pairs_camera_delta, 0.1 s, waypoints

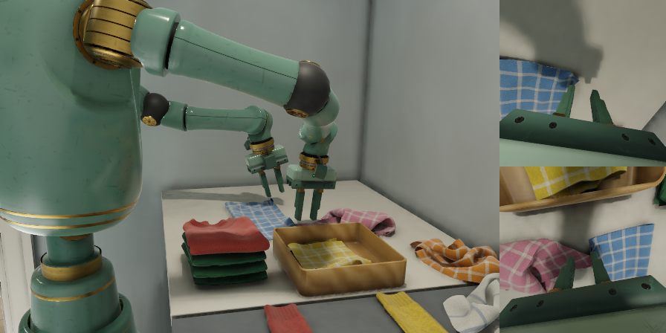R 138 118 1108, -10 96 25, -95 -2 -30, 30. L 72 68 1305, 26 93 26, 93 -31 18, 30. Base. Camera 1222, 1 -97 -24

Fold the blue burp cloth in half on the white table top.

R: position x=-2 y=-13 z=-4 rotation rx=+0.4 ry=-8.8 rz=-4.4 grip=+4 | L: position x=-4 y=-10 z=-2 rotation rx=+1.8 ry=+0.2 rz=-1.0 | base forward=+0 left=+0 turn_left=+0.0
